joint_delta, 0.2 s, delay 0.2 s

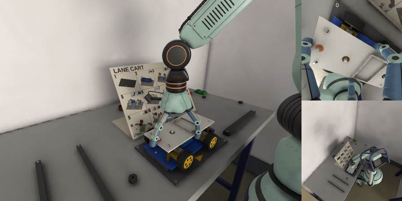R joints -33 -4 132 -13 46 131, 254 152 80, 0 -7 -100, 1 -100 7, 142, tips 0 -99 137, 59 34 147, -61 34 146. Torso joints 165. Base. Camera -20 488 360, 71 -60 -37, -64 -77 0

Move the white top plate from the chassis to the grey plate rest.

R499487492504521494485t500503503i482496502m520495502
